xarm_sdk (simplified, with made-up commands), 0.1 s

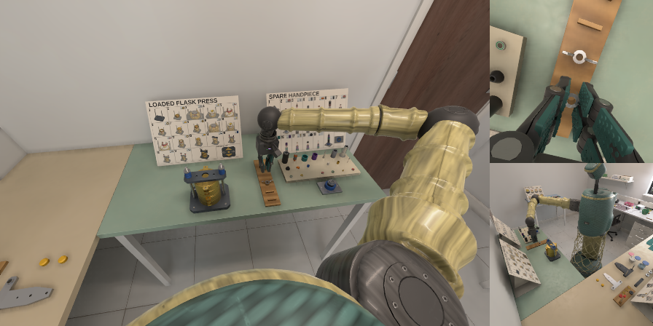R 569 -449 855, -1 0 -100, 41 91 0, 15. Base. Head -33 44. Camera 119 -47 1450, 60 -40 -70, -55 -83 0
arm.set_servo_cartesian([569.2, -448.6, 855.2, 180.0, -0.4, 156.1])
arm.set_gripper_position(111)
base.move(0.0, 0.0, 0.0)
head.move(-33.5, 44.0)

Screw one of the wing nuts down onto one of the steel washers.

arm.set_servo_cartesian([571.8, -433.0, 869.6, 180.0, -0.4, 156.1])
arm.set_gripper_position(0)
head.move(-33.3, 44.0)
